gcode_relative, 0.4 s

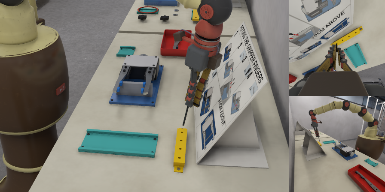R 768 -190 142, -17 6 -98, -29 -96 -1, 4. Base. Camera 984 -1097 691, -32 80 -50, 93 36 -1

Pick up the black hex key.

G91 G1 X-12.0 Y5.7 Z23.1 A-1.2 B-1.2 C7.0 S0.3
